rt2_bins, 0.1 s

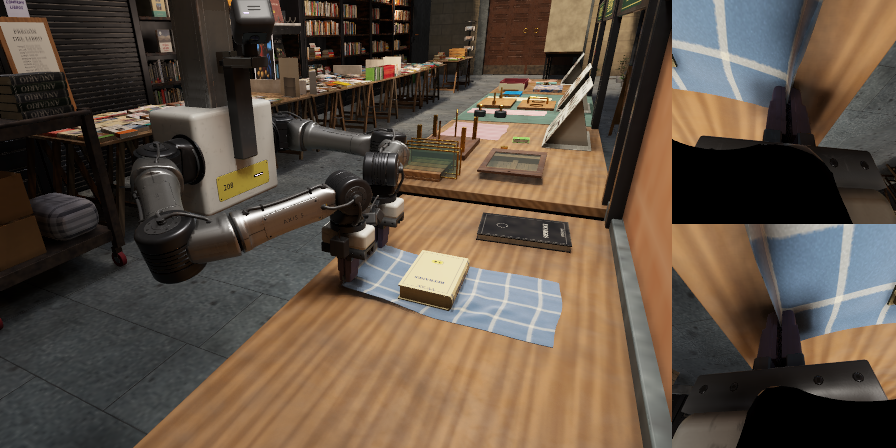R 554 -200 31, 0 0 -100, 100 7 0, 3. L 542 -36 32, -1 0 -100, -100 -7 1, 3. Camera 949 -854 472, -50 77 -40, 85 53 -3

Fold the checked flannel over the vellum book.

0 126 128 128 128 128 128 255 126 128 128 128 128 128 240
